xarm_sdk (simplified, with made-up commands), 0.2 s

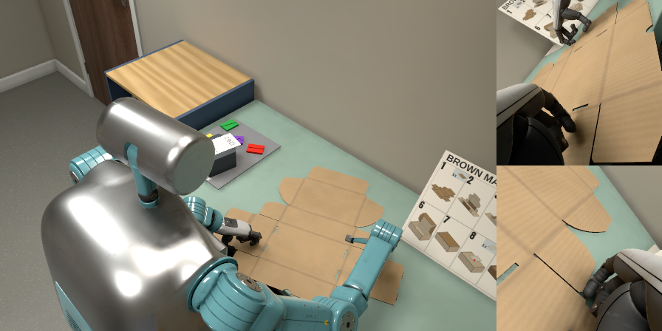R 607 -226 0, -12 -5 -99, 92 36 -13, 28, tips 16 17 106, 16 77 108, 6 44 74. L 357 69 1, 14 -9 -99, -83 53 -17, 28, tips 16 -17 106, 16 -76 107, 6 -44 75. Base. Camera -238 -596 1146, 50 54 -67, 73 -68 0
right.set_servo_cartesian([606.9, -225.6, 0.1, -172.4, 0.0, 111.3])
right.set_gripper_position(248)
right.move_thumb(16.1, 17.5, 106.4)
right.move_index(15.9, 77.4, 107.6)
right.move_middle(6.2, 43.6, 74.0)
left.set_servo_cartesian([356.8, 69.4, 0.8, -170.2, 0.0, -122.4])
left.set_gripper_position(245)
left.move_thumb(16.0, -17.2, 106.5)
left.move_index(16.3, -76.1, 107.1)
left.move_middle(6.1, -43.6, 74.6)
base.move(0.0, 0.0, 0.0)

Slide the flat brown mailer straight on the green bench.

right.set_servo_cartesian([595.0, -223.1, -2.9, -172.0, -0.1, 109.1])
right.set_gripper_position(247)
right.move_thumb(15.8, 17.0, 106.7)
right.move_index(15.4, 77.8, 108.4)
right.move_middle(6.1, 43.5, 73.3)
left.set_servo_cartesian([364.1, 81.5, 0.8, -170.2, -0.1, -120.4])
left.set_gripper_position(242)
left.move_thumb(16.7, -17.2, 106.0)
left.move_index(16.3, -76.3, 107.1)
left.move_middle(6.1, -43.6, 74.7)
